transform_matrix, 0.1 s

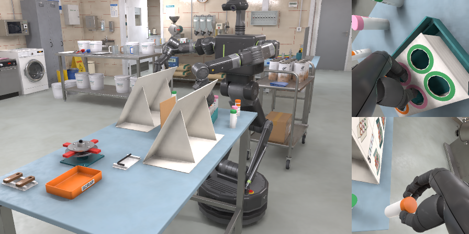R 387 -327 1042, 0 0 -100, 98 -18 0, 23, tips 15 28 124, 24 65 125, 6 66 126, -10 43 56, -22 42 51. L 542 87 931, -9 -61 -79, 49 -72 50, 0, tips 15 -42 123, 16 -54 125, 7 -44 65, -10 -43 57, -22 -41 53. Base. Camera 1825 1023 1380, -72 -62 -30, -65 76 -1
right matrix: 0.178 0.984 -0.002 0.387 0.984 -0.178 0.002 -0.327 0.002 -0.003 -1.000 1.042; gripper: 0.023; thumb: 0.015 0.028 0.124; index: 0.024 0.065 0.125; middle: 0.006 0.066 0.126; ring: -0.010 0.043 0.056; little: -0.022 0.042 0.051
left matrix: 0.869 0.487 -0.090 0.542 0.340 -0.718 -0.608 0.087 -0.361 0.497 -0.789 0.931; gripper: 0.000; thumb: 0.015 -0.042 0.123; index: 0.016 -0.054 0.125; middle: 0.007 -0.044 0.065; ring: -0.010 -0.043 0.057; little: -0.022 -0.041 0.053
base: 0.000 0.000 0.000

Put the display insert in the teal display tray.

right matrix: 0.179 0.984 -0.001 0.387 0.984 -0.179 0.003 -0.327 0.003 -0.002 -1.000 1.042; gripper: 0.008; thumb: 0.016 0.045 0.119; index: 0.023 0.058 0.123; middle: 0.006 0.056 0.122; ring: -0.010 0.042 0.056
left matrix: 0.869 0.487 -0.089 0.541 0.340 -0.718 -0.608 0.087 -0.360 0.498 -0.789 0.921; thumb: 0.016 -0.047 0.122; index: 0.018 -0.050 0.124; little: -0.021 -0.041 0.052
